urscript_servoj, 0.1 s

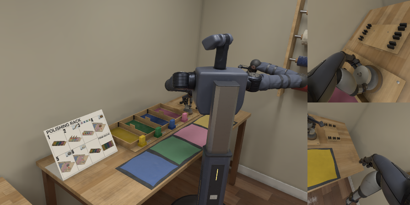R joints 100 88 -87 137 -109 74 -129, 420 -320 357, 0 0 -100, 100 0 0, 96, tips 15 -12 123, 21 106 124, 4 106 125, -13 107 122, -28 104 102. L joints 67 7 -93 56 34 -65 86, 673 47 76, 0 0 -100, -94 -33 0, 48, tips 15 -15 124, 24 -78 126, 6 -78 125, -10 -43 56, -22 -42 51. Torso joints 801. Base. Camera -1543 493 1009, 92 -6 -38, -5 -100 4
servoj([1.7381, 1.5378, -1.5204, 2.3854, -1.9015, 1.2938, -2.2479]) # right
rq_move(0) # right
set_thumb([0.015, -0.012, 0.123]) # right
set_index([0.021, 0.106, 0.124]) # right
set_middle([0.004, 0.106, 0.125]) # right
set_ring([-0.013, 0.107, 0.122]) # right
set_little([-0.028, 0.104, 0.102]) # right
servoj([1.1644, 0.1284, -1.6145, 0.9829, 0.5974, -1.1376, 1.4986]) # left
rq_move(128) # left
set_thumb([0.015, -0.015, 0.124]) # left
set_index([0.024, -0.078, 0.126]) # left
set_middle([0.006, -0.078, 0.125]) # left
set_ring([-0.010, -0.043, 0.056]) # left
set_little([-0.022, -0.042, 0.051]) # left
set_torso([0.801])
set_base([0.000, 0.000, 0.0000])

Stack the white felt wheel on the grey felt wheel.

servoj([1.1556, 0.1249, -1.6156, 0.9711, 0.5911, -1.1265, 1.5001]) # left
rq_move(167) # left
set_thumb([0.017, -0.035, 0.120]) # left
set_index([0.023, -0.069, 0.124]) # left
set_middle([0.006, -0.069, 0.123]) # left
set_little([-0.021, -0.041, 0.051]) # left
set_base([0.000, 0.000, -0.0004])
